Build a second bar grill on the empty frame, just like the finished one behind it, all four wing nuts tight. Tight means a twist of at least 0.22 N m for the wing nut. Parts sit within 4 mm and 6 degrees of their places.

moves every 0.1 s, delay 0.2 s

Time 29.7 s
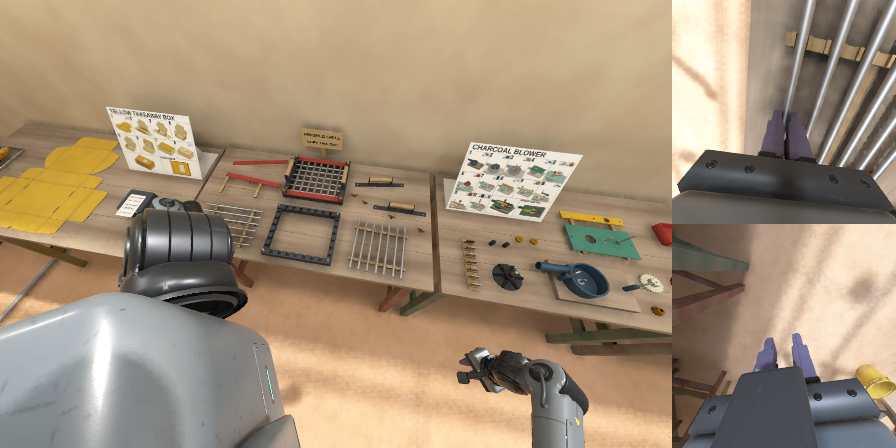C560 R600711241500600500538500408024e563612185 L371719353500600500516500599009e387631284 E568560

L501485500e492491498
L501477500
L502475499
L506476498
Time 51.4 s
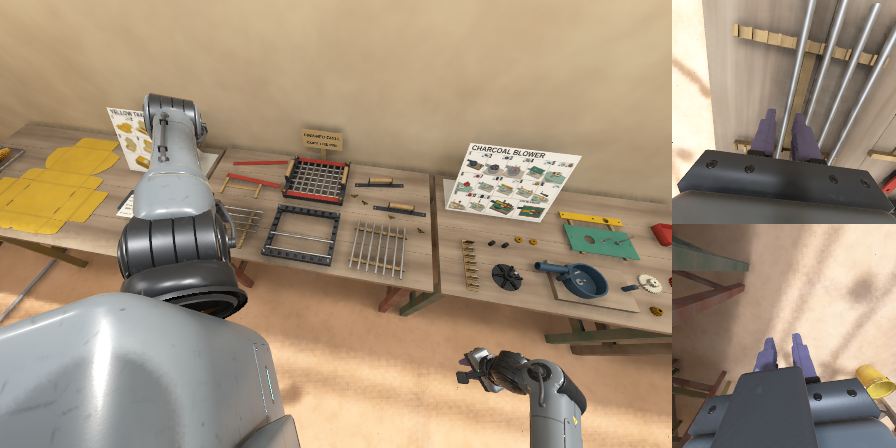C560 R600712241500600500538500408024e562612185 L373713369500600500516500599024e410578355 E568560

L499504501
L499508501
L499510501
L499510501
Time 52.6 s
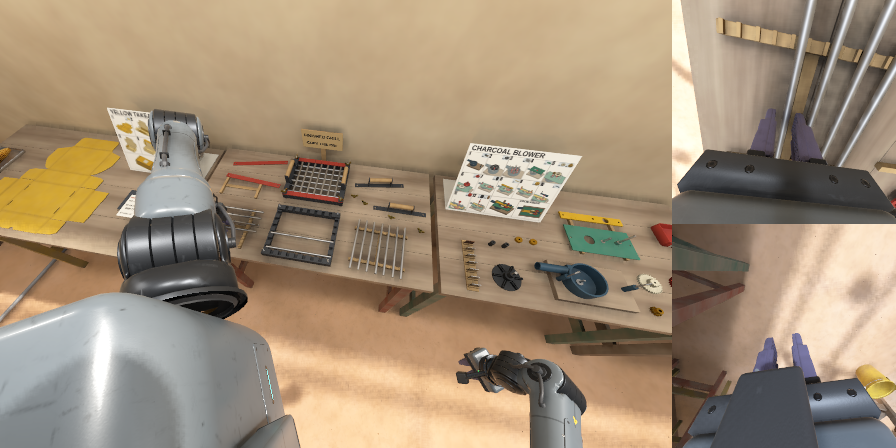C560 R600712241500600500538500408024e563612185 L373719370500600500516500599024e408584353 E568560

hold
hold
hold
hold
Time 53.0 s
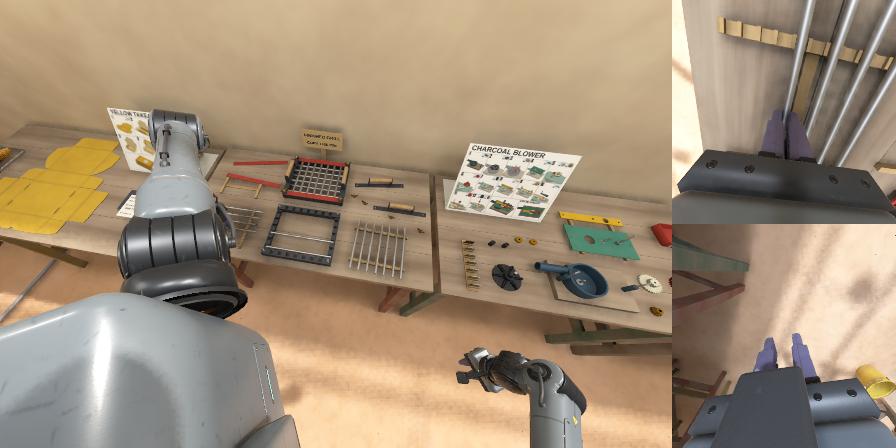C560 R600712241500600500538500408024e562612185 L373719370500600500516500599009e408584353 E568560

L500496499
L500490499
L499481501
L501474502
L506473502501500499500
L514477502502500499500
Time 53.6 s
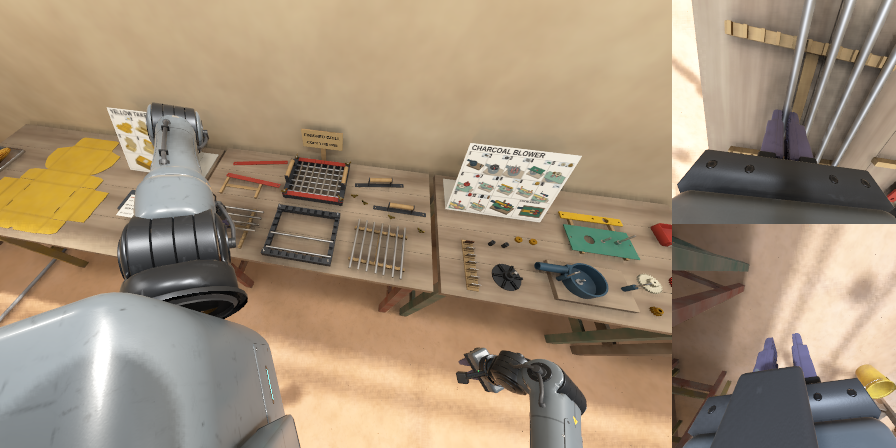C560 R600712240500600500538500408024e562612185 L373715369500600500516500599009e409580354 E568560

L525486503505501499500
L537494506508501498500
L545499506510500498500
L548500507511500498500
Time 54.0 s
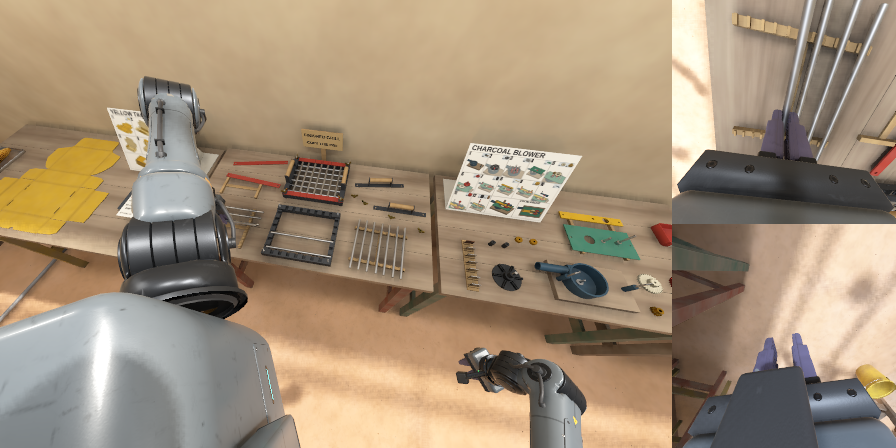C560 R600712241500600500538500408024e563612185 L379706370501600505516495599009e413569357 E568560

L549500508511500498500
L549500508511500498500
L549500507511500498500
L549500507511500498500
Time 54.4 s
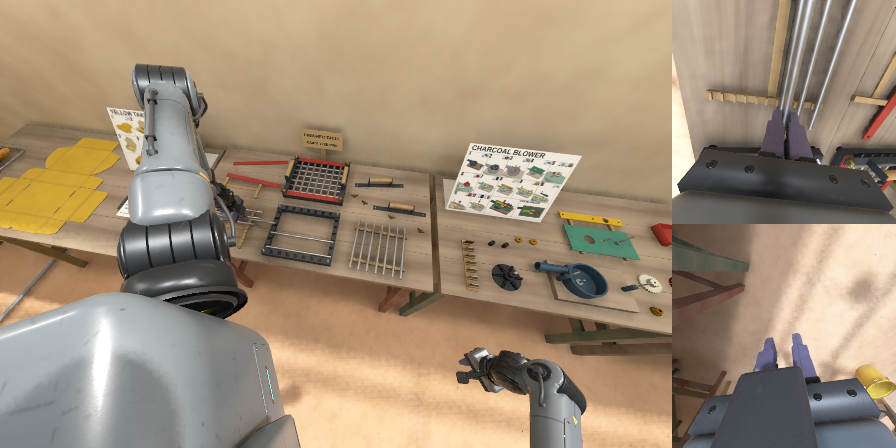C560 R600712241501600500538500408024e562612185 L399705374503598521516479597009e415564357 E568560

L549500507510500498500
L550499507510501497500
L550499507511501497500
L549499507511500498500
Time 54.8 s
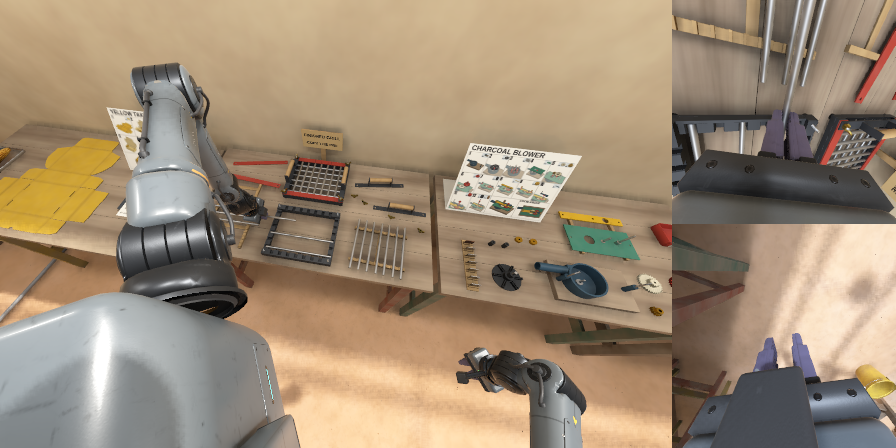C560 R600712241501600500538500408024e562612185 L421706377506593536515463592009e415564357 E568560

L550499507511500498500
L550498508511500498500
L545499507510500498500
L539500506509500498500
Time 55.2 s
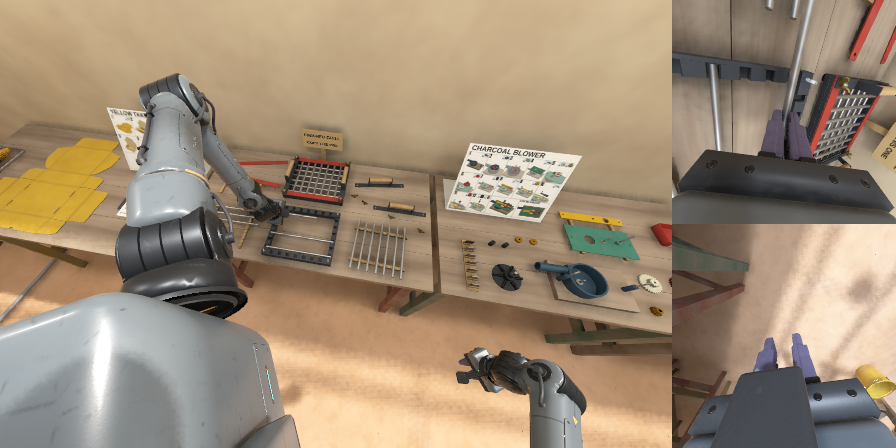C560 R600712241501600500538500408024e563612185 L443705380509586551514448584009e415571358 E568560

L528505504507500499500
L518511502504500499500
L508515500502500499500
L503516500
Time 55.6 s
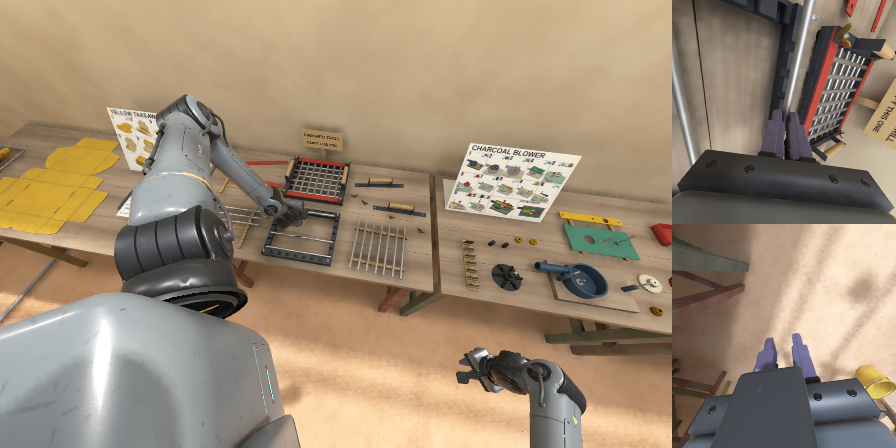C560 R600712241501600500538500408024e562612185 L459705383511578561513438577009e416582357 E568560

L500514500
L500510500
L500505499
hold
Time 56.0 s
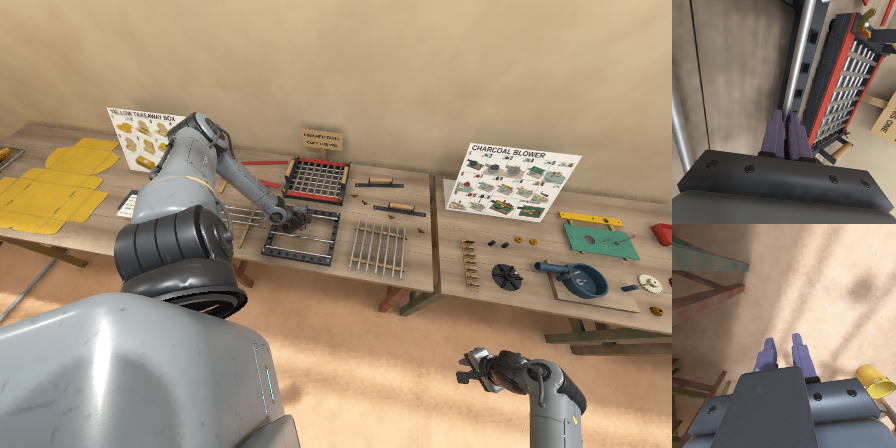C560 R600712241500600500538500408024e563612185 L462712383511577563513436576009e416590355 E568560

hold
hold
L500501501500500501500
L501503501
L502504500501500501500
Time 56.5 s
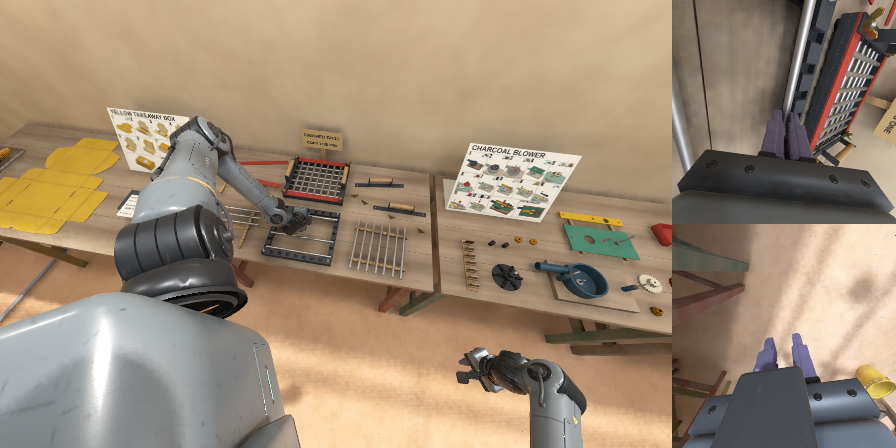C560 R600712241500600500538500408024e562612185 L462714383511577563513436576009e417591355 E568560

L502504500
L501504500
L500504501
L500504500
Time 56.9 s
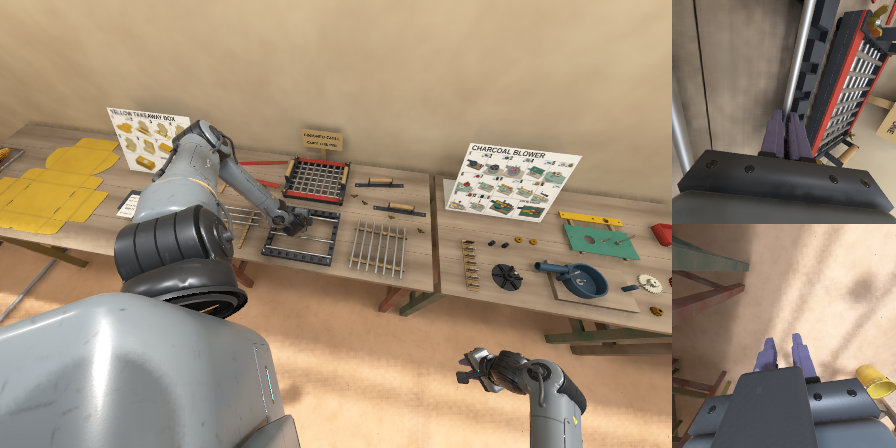C560 R600712240500600500538500408024e562612185 L463716383510577564514436575009e417593354 E568560

L500503500
L500502500
L500502500
L500503500
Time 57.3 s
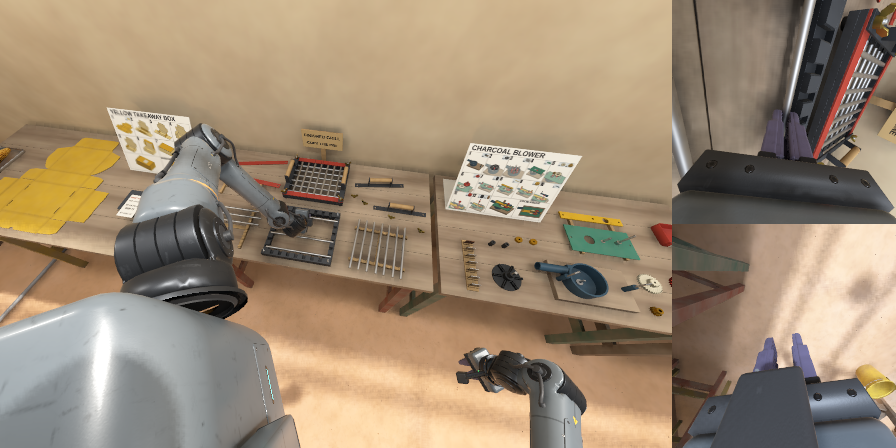C560 R600712241500600500538500408024e562612185 L463718383510576564513436575009e417595354 E568560

L500503500
hold
L500500500500500500500
hold
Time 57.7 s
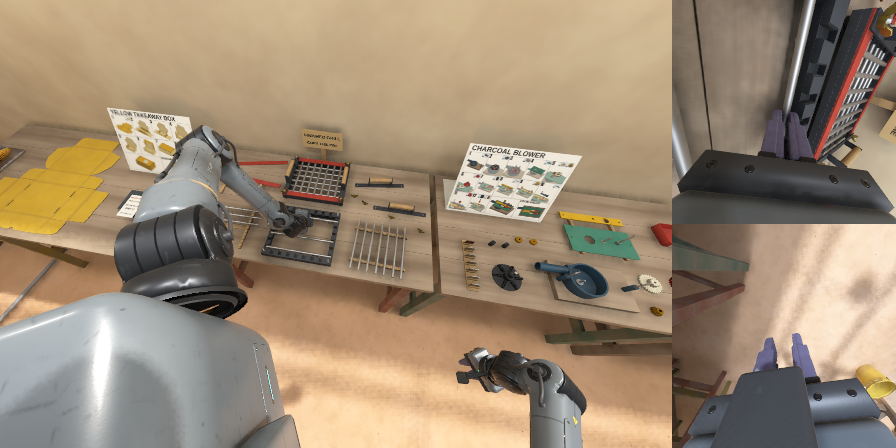C560 R600712241500600500538500408024e563612185 L463719383511576564513435575009e417596354 E568560

hold
hold
hold
hold
L500500500500500500514
L500500499499500501504
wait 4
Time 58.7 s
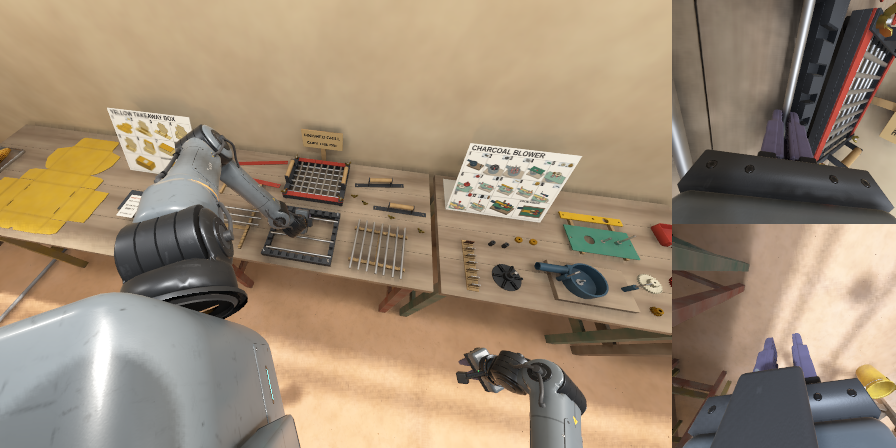C560 R600712241500600500538500408024e563612185 L463719383510577563513436576009e417596354 E568560

hold
L500497498
L499494495
L498490493
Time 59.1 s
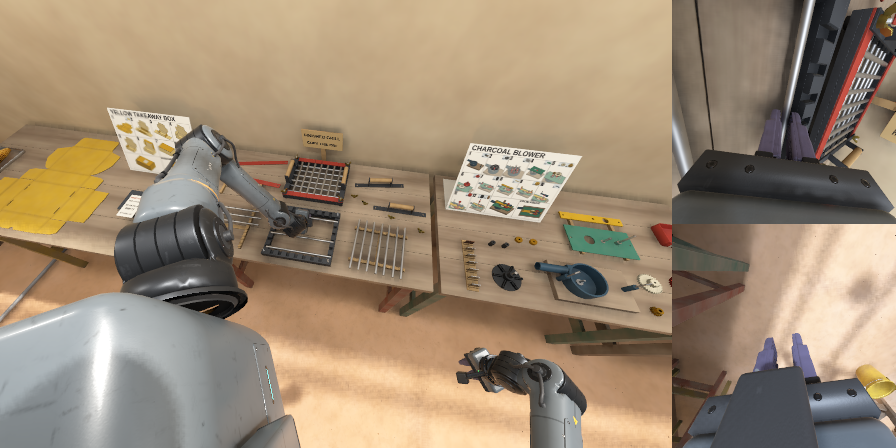C560 R600712241500600500538500408024e562612185 L463719383510577563514436576013e417596354 E568560

L498485492500500500503
L498479494
L497474498500500500505
L489476501498500500500
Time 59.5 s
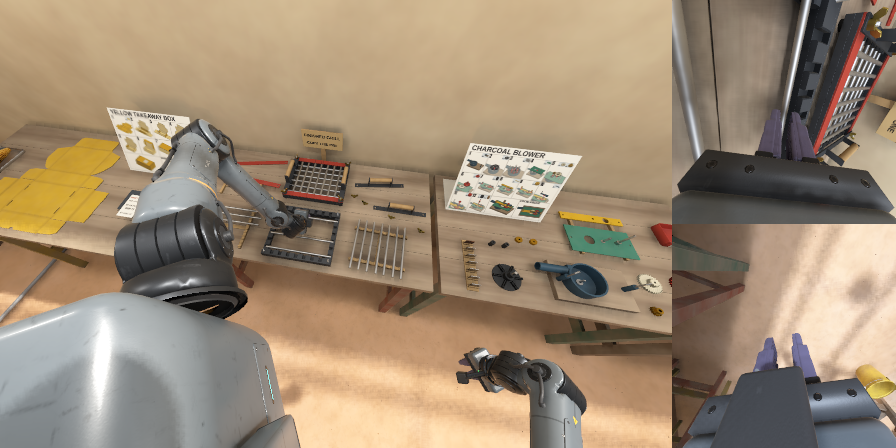C560 R600712241500600500538500408024e562612185 L463715380510577563514436576013e416592355 E568560

L478482501495500501500
L466491500492500501500
L457499499490499502500
L452501499489499502500
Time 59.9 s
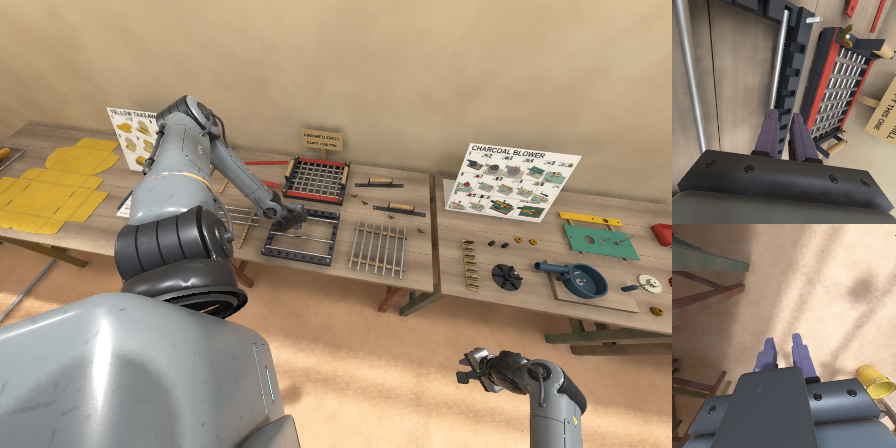C560 R600712241500600500538500408024e562612185 L457704380510579561514439578018e415579357 E568560

L452500500489500502505
L453500501489500502500
L454500500489500502503
L453501500489500502500
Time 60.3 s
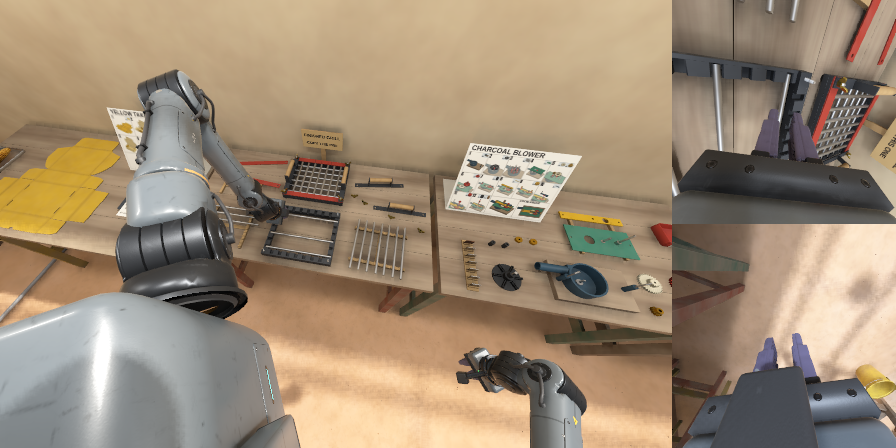C560 R600712241500600500538500408024e562612185 L437704379507588547515452586018e416567358 E568560

L453501500489500502500
L452500499489500501500
L452500498489500501500
L452501498489500502500
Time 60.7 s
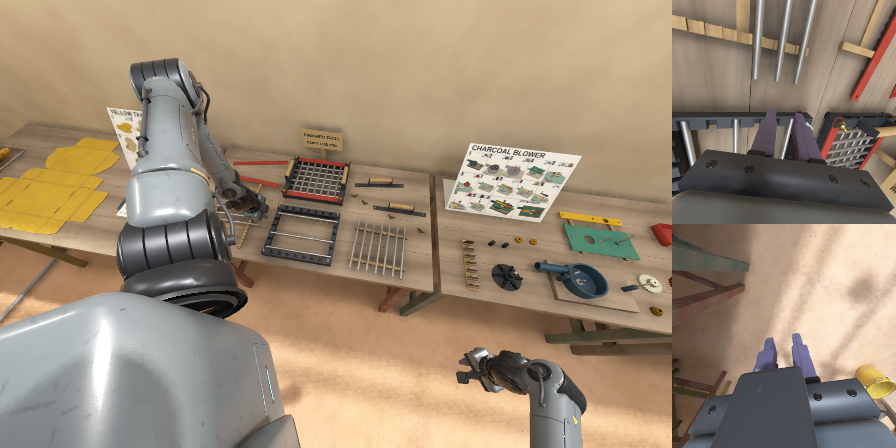C560 R600712241500600500538500408024e562612185 L417704379504595532516468593023e416562358 E568560

L454501499490499502500
L454500500490500502500
L455501499489500502503
L460503499490500502500
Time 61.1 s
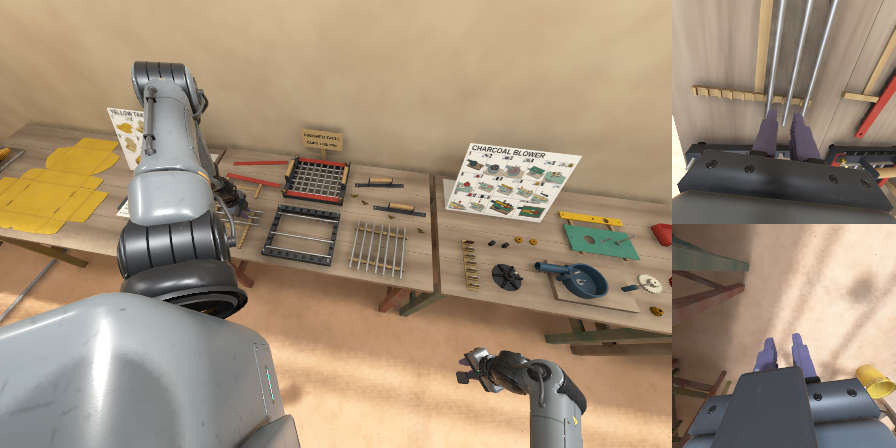C560 R600712241500600500538500408024e562612185 L396704378502599516516483597021e415563357 E568560

L467505500492500502500
L477511499495500501500
L488516499
L495516499
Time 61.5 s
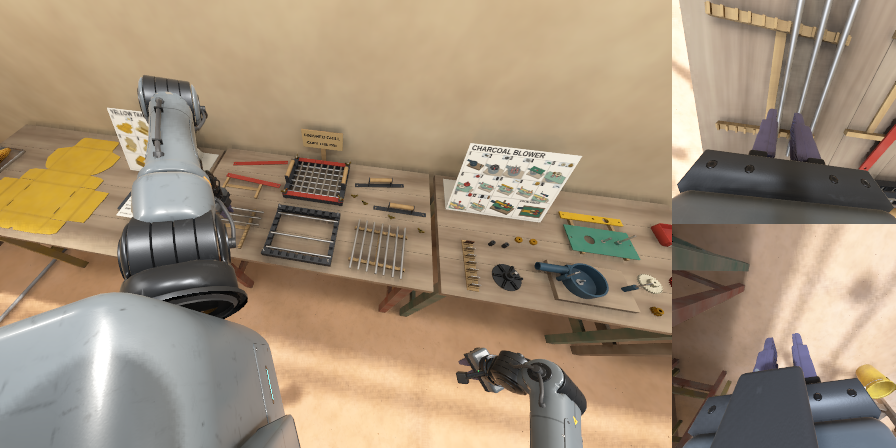C560 R600712241500600500538500408024e563612185 L378705378500600501516499599023e413570357 E568560

L499512500
L500507501
hold
hold
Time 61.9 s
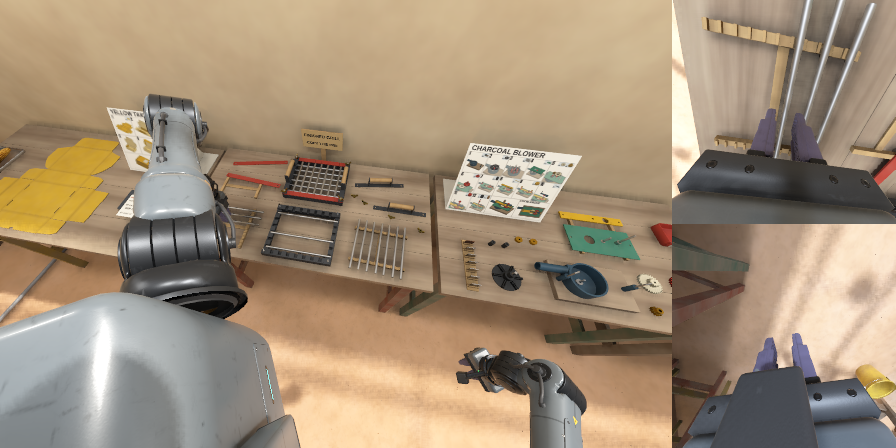C560 R600712241500600500538500408024e562612185 L375711378500600500516500599024e410578355 E568560

L500503500
L499507500
L499510500
L499511501500499500500
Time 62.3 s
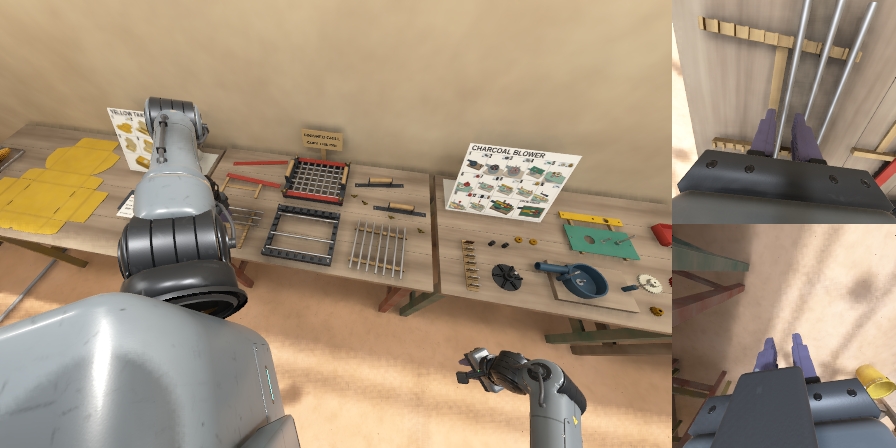C560 R600712241500600500538500408024e562612185 L375712378500600500516500599024e410579355 E568560

L499510501
L499509500
L499508500
L499506500
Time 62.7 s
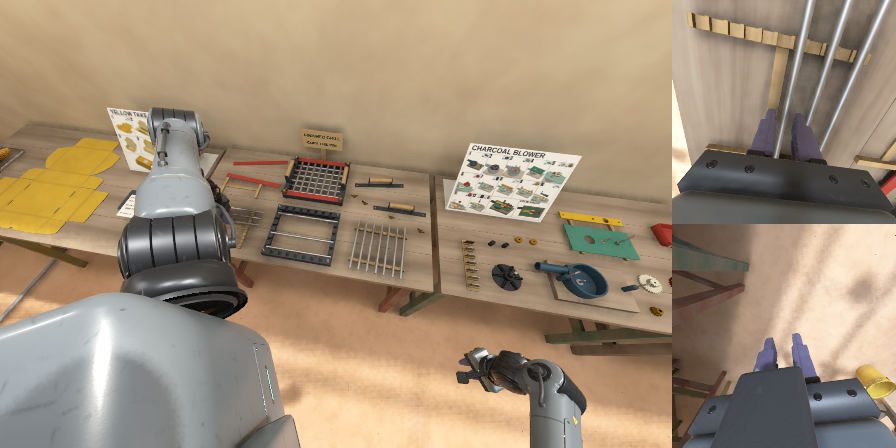C560 R600712241500600500538500408024e562612185 L374717378500600500515500599024e409583354 E568560

L500503500
hold
hold
L500500500500500500476
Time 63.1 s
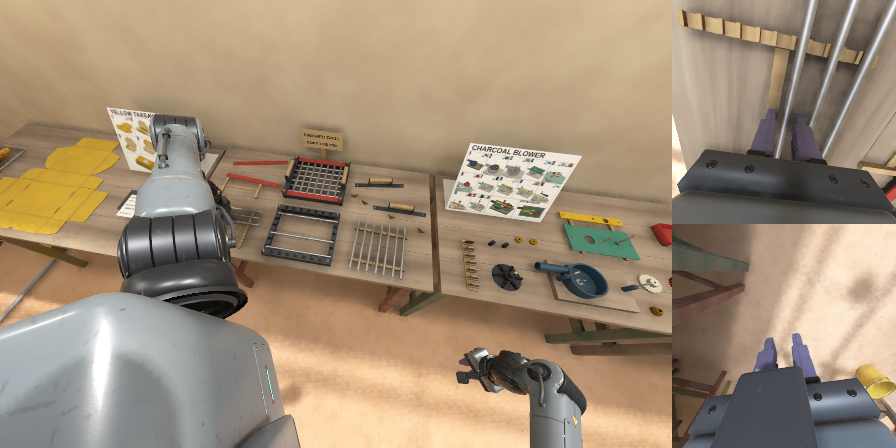C560 R600712241500600500538500408024e562612185 L374720378500600500516500599024e408586353 E568560

hold
hold
hold
hold
hold
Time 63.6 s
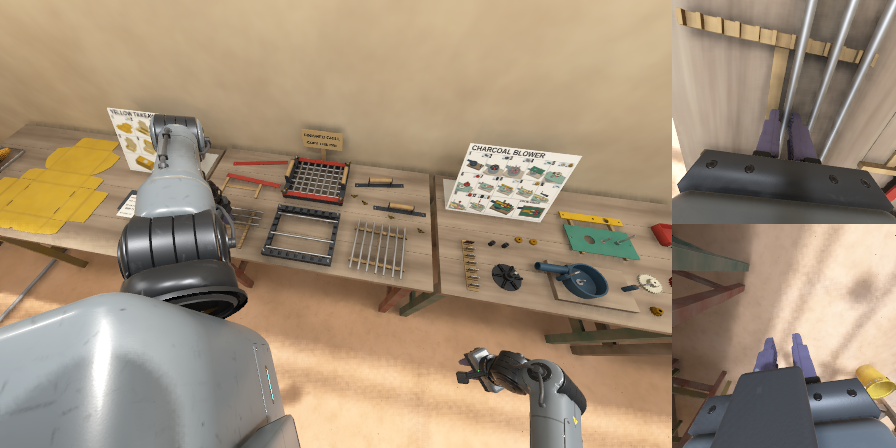C560 R600712241500600500538500408024e562612185 L374720378500600500516500599010e408586353 E568560

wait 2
L499496500
L499491500
L499482501
L501475500
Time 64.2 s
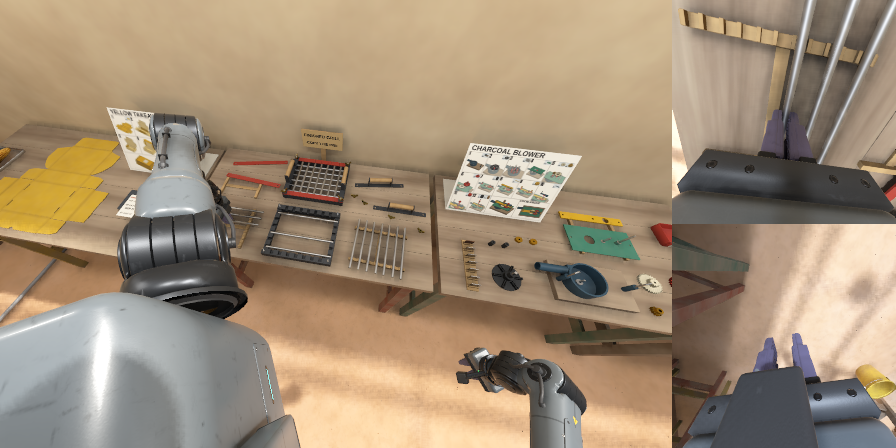C560 R600712240500600500538500408024e562612185 L374719378500600500515500599009e408585353 E568560

L506474499
L513478496
L524487491
L533495487
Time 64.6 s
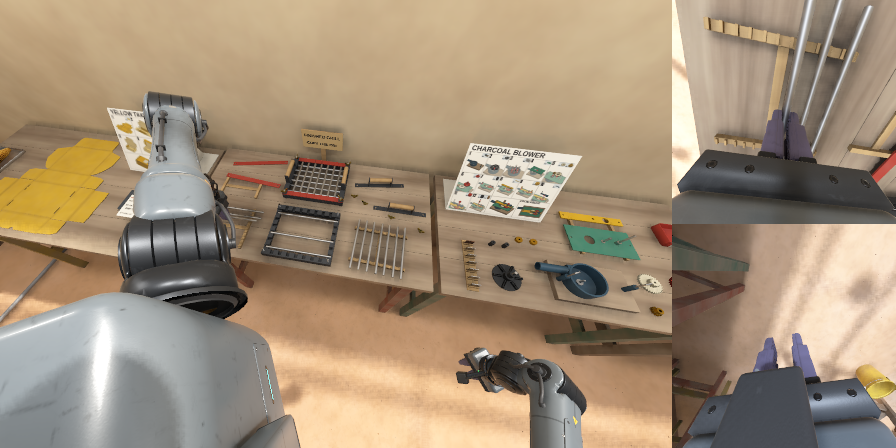C560 R600712241500600500538500408024e563612185 L376709378499600500515500599009e411576355 E568560

L540499485
L543499485
L545499484
L547499483
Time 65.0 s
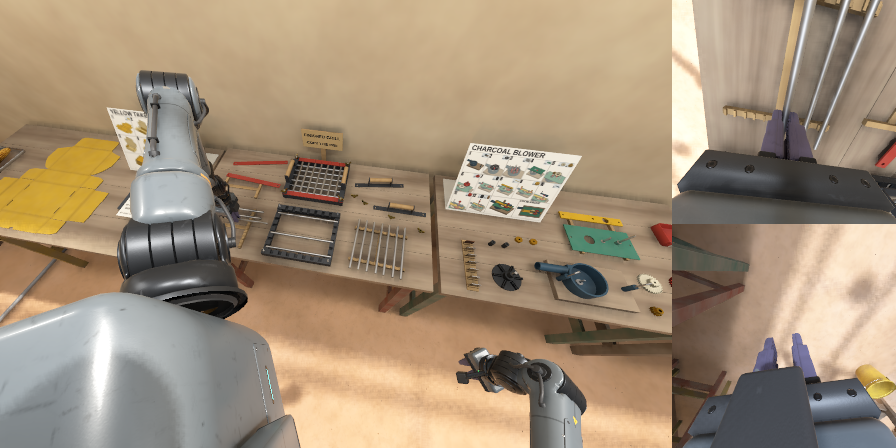C560 R600712241501600500538500408024e562612185 L391707372499600500515500599009e414567357 E568560

L547499483500501500500
L547499483
L547500483
L547501483499500499500
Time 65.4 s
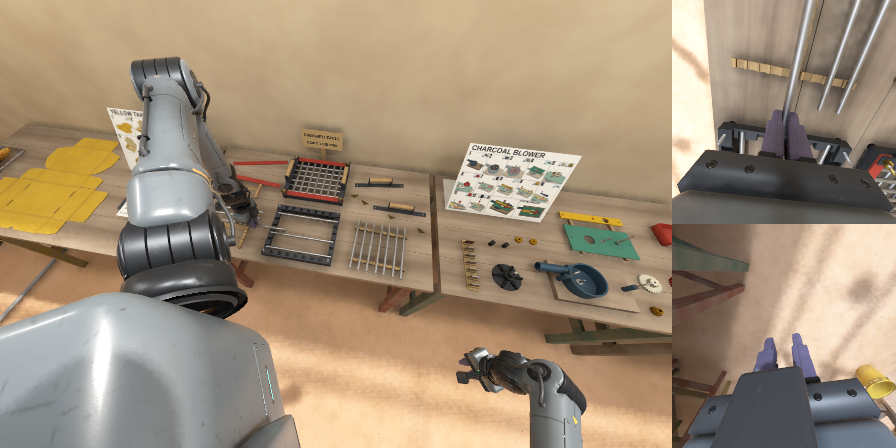C560 R600712241501600500538500408024e562612185 L411706365499600501516500599009e417561358 E568560

L547500484
L545499485
L545499485
L545499484
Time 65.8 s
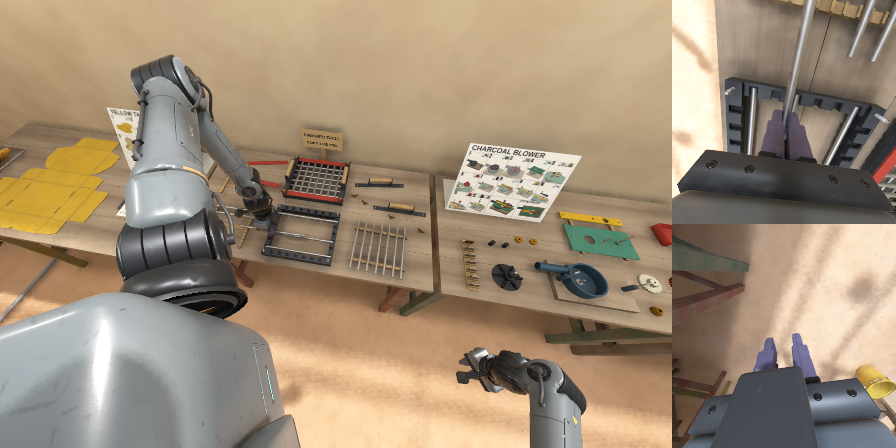C560 R600712241501600500538500408024e562612185 L429707358500600500517500599009e417562358 E568560

L541501485
L534503488
L524507492
L514510495
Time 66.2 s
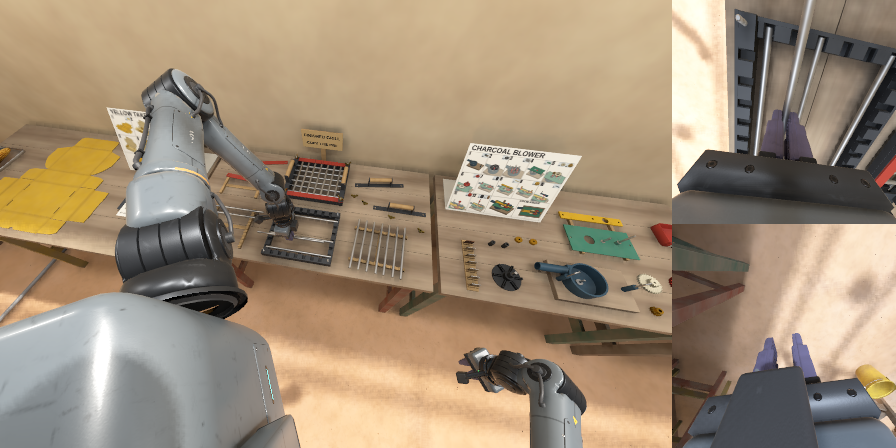C560 R600712241501600500538500408024e562612185 L451707351500600500517500599009e417569358 E568560

L507514497
L502516498
L500514499
L500511500
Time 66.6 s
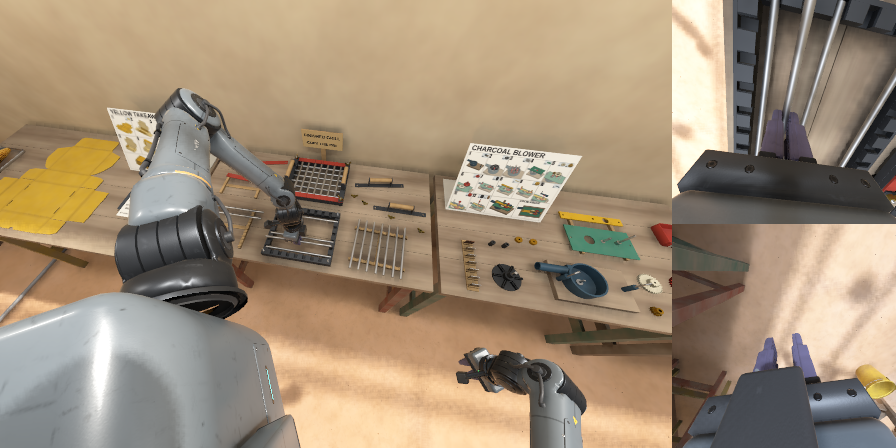C560 R600712241501600500538500408024e562612185 L456711349500600499517500599009e417578358 E568560

hold
L500501500
hold
hold
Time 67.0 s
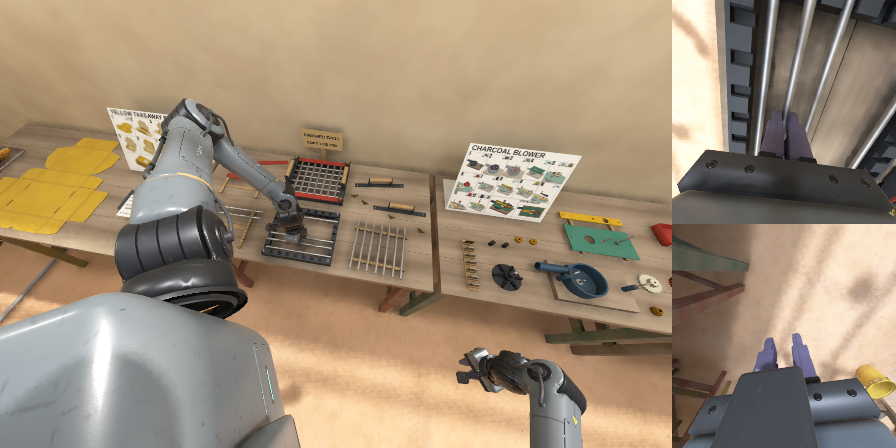C560 R600712241500600500538500408024e562612185 L456716349500600500517500599009e417583357 E568560

L500500501
L502501501501501501500
L503502501
L502503501501500500500
L501503501
L500503501
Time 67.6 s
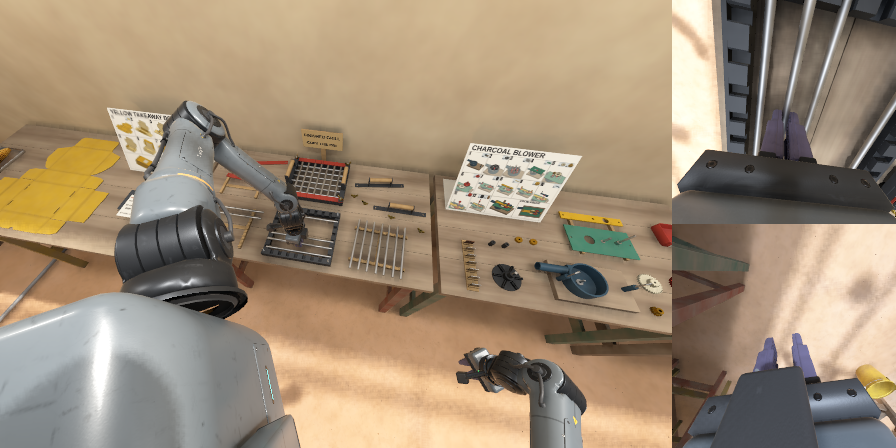C560 R600712241500600500538500408024e563612185 L457717349499600500517500598009e417584357 E568560

L500502501
L500502500
L500502500
hold
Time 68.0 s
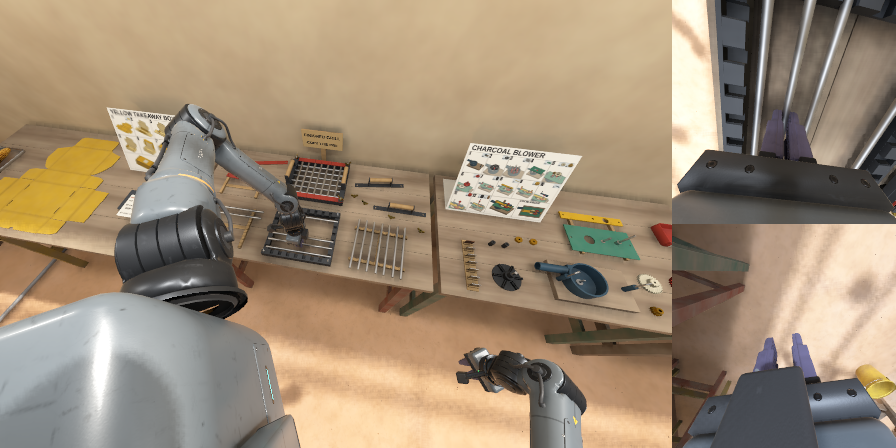C560 R600712241500600500538500408024e562612185 L457718350499600501517499599009e417585357 E568560

L500501501
L500502501
hold
L500501500
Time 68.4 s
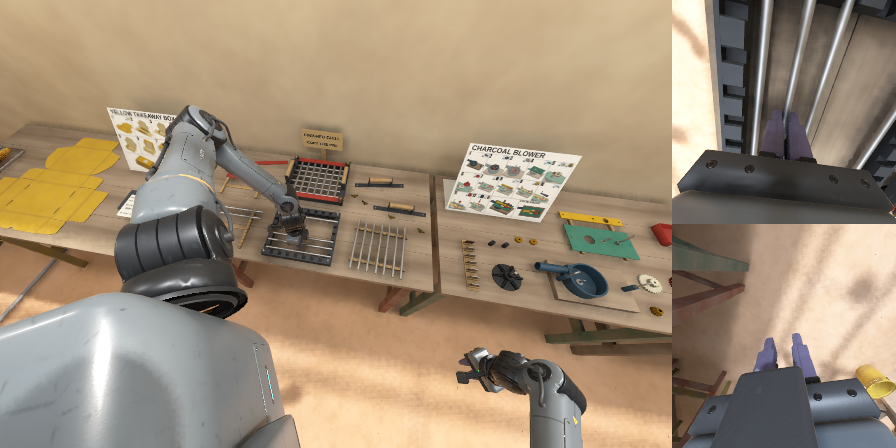C560 R600712241500600500538500408024e562612185 L457719350499600501517499599009e417586356 E568560

hold
hold
L500499500
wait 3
L500500500500500500515
L500500500500500500509
L500500500
hold
hold
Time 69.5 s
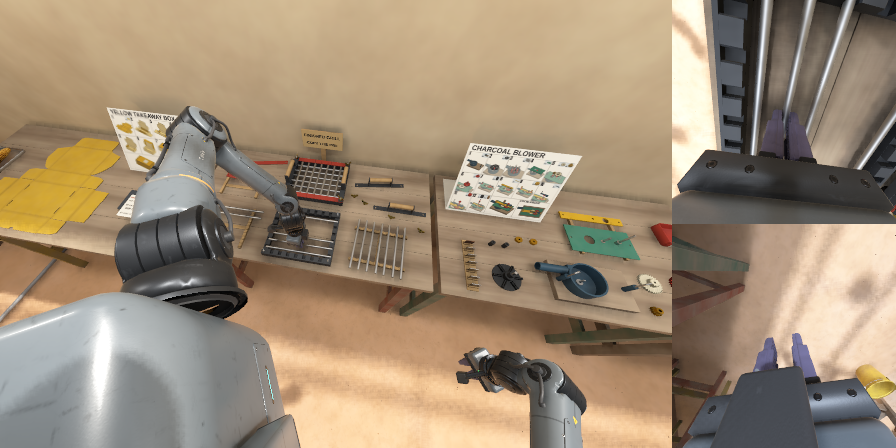C560 R600712241500600500538500408024e562612185 L457719350500600501517499599009e417586356 E568560

hold
L500499500
L500495500
L500489500
L500481501
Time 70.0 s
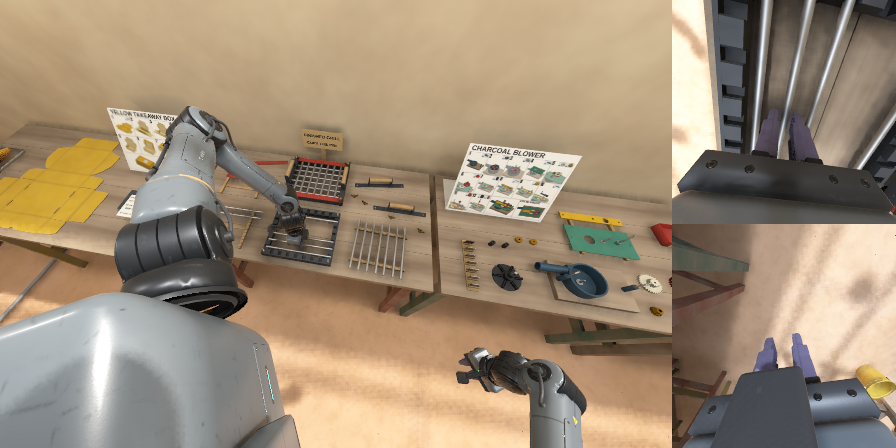C560 R600712241500600500538500408024e562612185 L457719350499600501517499599018e417586356 E568560

L498475502
L492472504
L482477507500500500504
L469488513
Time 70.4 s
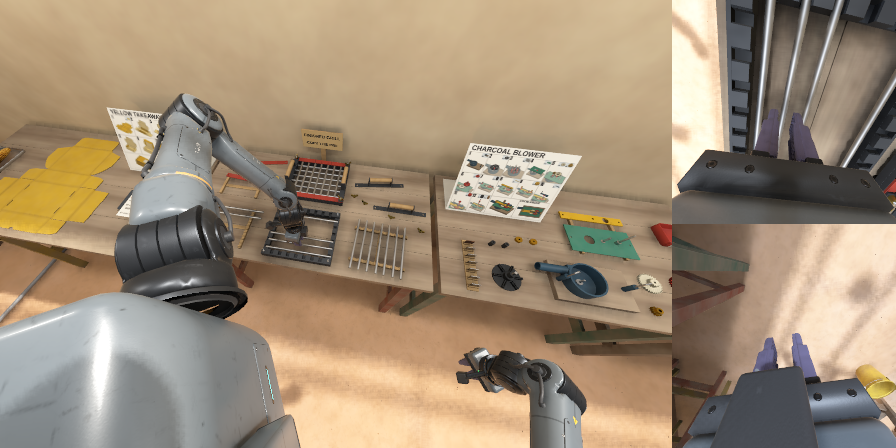C560 R600712241500600500538500408024e562612185 L457711350499600501517499599018e417579358 E568560

L460497518
L456499520
L456500521500500500505
L455500521
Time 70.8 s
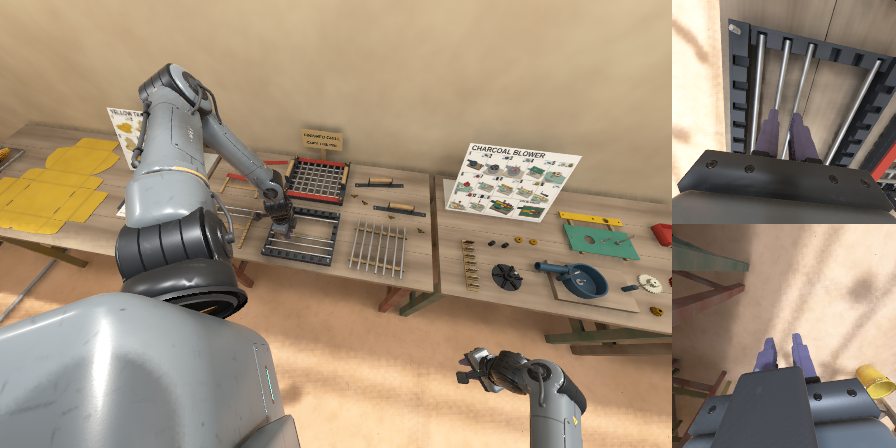C560 R600712241500600500538500408024e562612185 L445705355499600501517499599018e417565358 E568560

L454500520
L454500521
L455501522
L456500521500500500503
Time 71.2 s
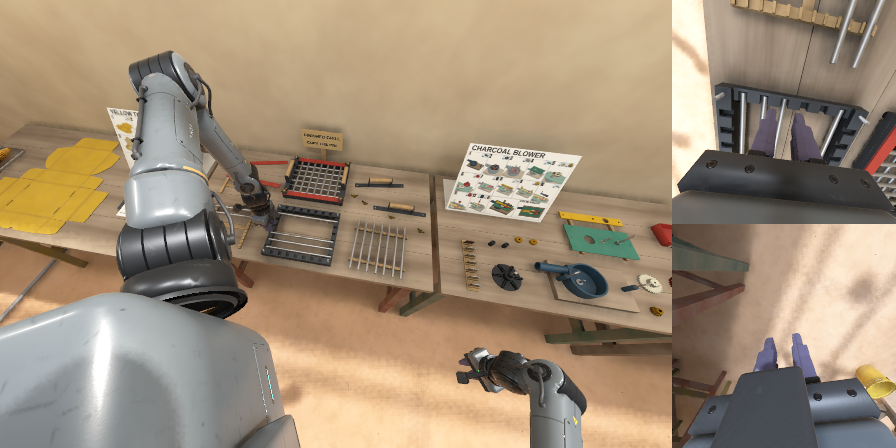C560 R600712241500600500538500408024e563612185 L425705364499600501517499599023e417560358 E568560

L457500520
L456500520500499500497
L455501520
L454500520500500500500
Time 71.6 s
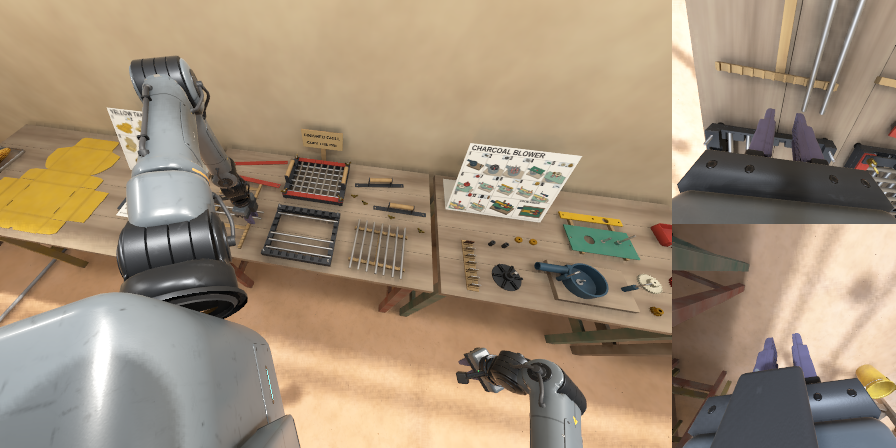C560 R600712241500600500538500408024e563612185 L405705373499600501517499599026e417562358 E568560

L457501519500500500508
L462504517500500500500
L471508513
L482513509
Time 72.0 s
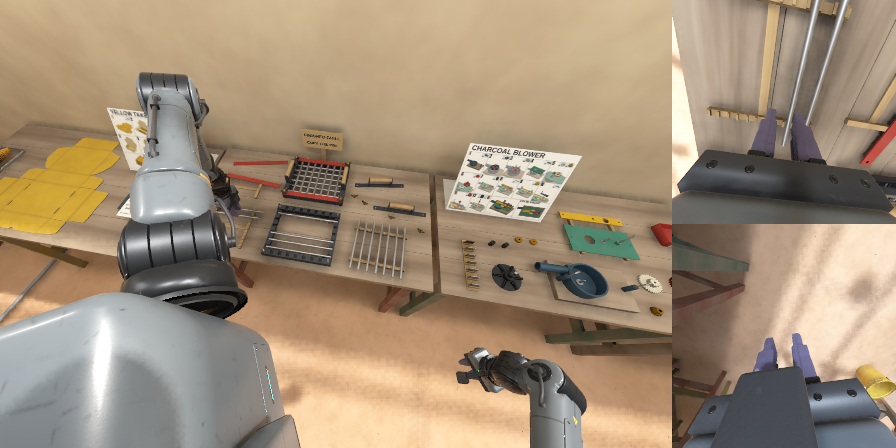C560 R600712241500600500538500408024e563612185 L388705381500600500516500599023e414569357 E568560

L490516505
L496515502
L499510500
hold
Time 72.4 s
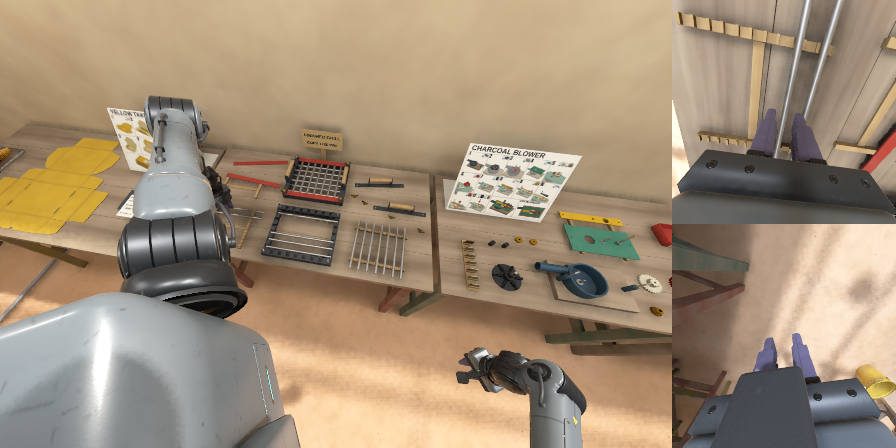C560 R600712241500600500538500408024e563612185 L376710386500600500516500599024e410579355 E568560

L500501500
hold
hold
L500504500
L500508501
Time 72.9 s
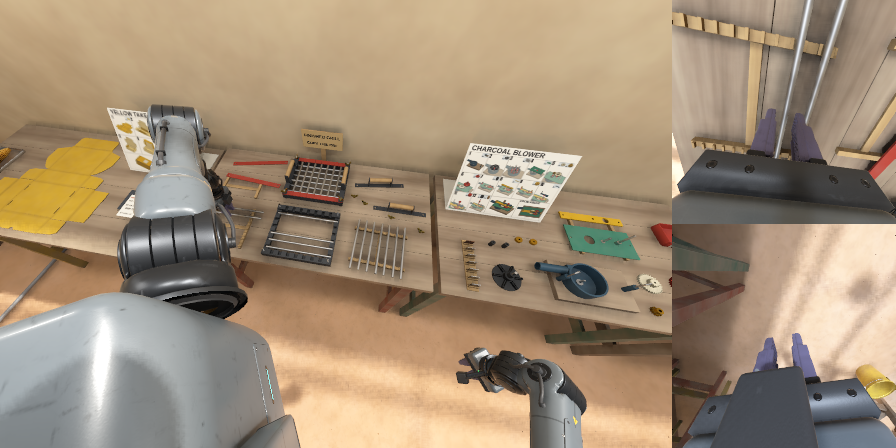C560 R600712241500600500538500408024e562612185 L376713386500600500516500599024e410581354 E568560

L500511501
L500511501
L500510501
L500508501500500499500
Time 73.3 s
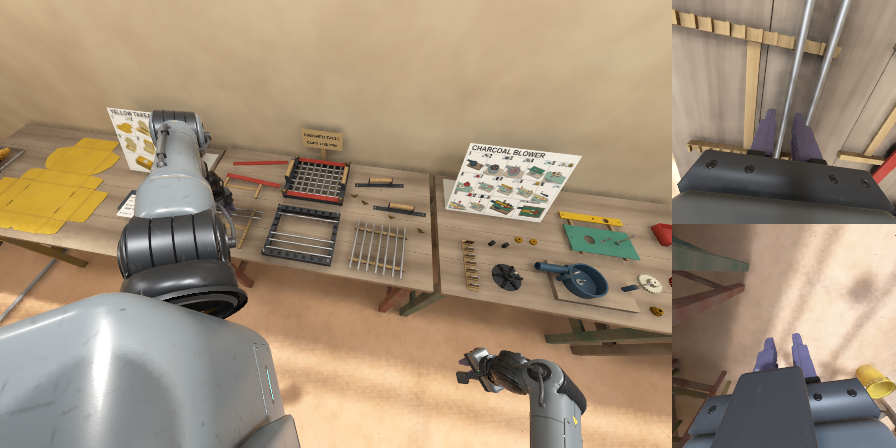C560 R600712241500600500538500408024e562612185 L376716386500600500516500599024e409585353 E568560

hold
L500501500
hold
L500500500500500500476
